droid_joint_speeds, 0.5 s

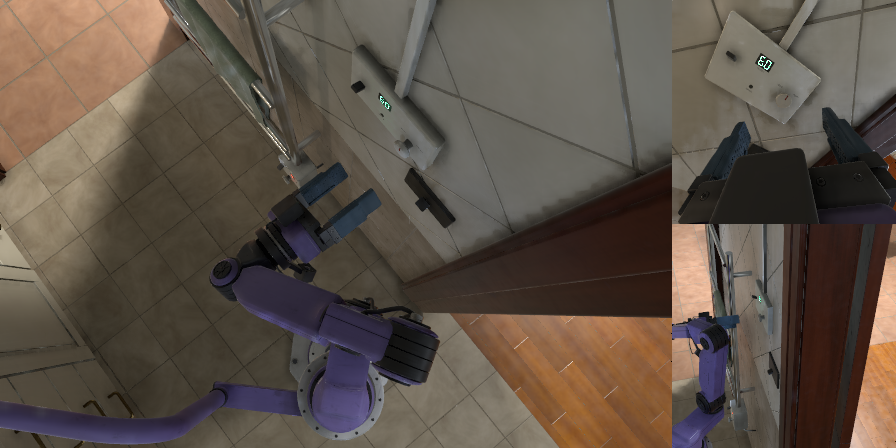R joints 5 -80 -15 136 -73 116 79, 334 20 1292, 70 -71 0, -50 -49 71, 94. Camera 157 18 2062, 16 3 -99, 11 -99 -1

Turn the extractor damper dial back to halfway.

done
